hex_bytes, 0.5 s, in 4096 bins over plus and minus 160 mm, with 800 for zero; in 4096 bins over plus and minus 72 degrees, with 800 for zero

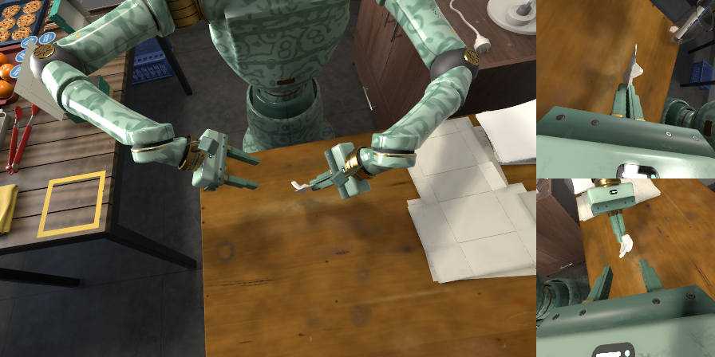R -94 544 270, 77 64 -3, -4 0 -100, 48. L 48 633 274, -63 77 3, -29 -27 92, 3. Camera 713, -10 90 42, 99 11 0

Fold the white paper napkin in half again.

74A80C6818008008009067EC8CA8FF80A80D31EFFF
